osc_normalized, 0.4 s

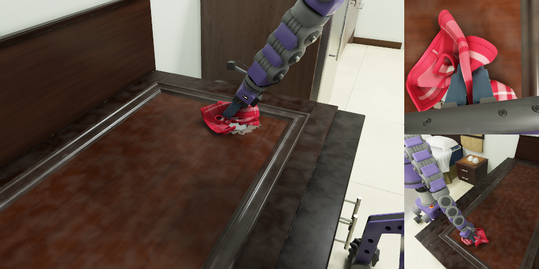R 716 -117 517, 55 10 -83, 17 -98 -1, 11. Base. Camera 329 812 1081, 39 -75 -54, -89 -45 -1

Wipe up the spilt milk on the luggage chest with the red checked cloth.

[0.082, 0.278, -0.003, 0.000, 0.000, 0.000, 0.89, 0.000, 0.001, -0.002]
